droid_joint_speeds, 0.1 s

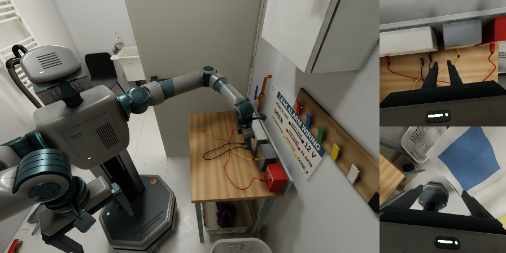R joints 115 30 -89 108 -65 95 -100, 512 -101 349, 0 0 -100, 0 -100 0, 128. L joints 56 86 -61 108 75 -83 75, 485 620 97, 12 17 -98, 80 -60 0, 30. Torso joints 622. Base. Camera 816 -8 848, -60 44 -66, 65 76 -8

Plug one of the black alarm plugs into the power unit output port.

[0.00, 0.00, 0.00, 0.00, 0.00, 0.00, 0.00, 0.00, -0.20, 0.32, -0.16, -0.02, 0.08, 0.45, -0.20, 0.77, 0.000, 0.000, 0.000, 0.00]
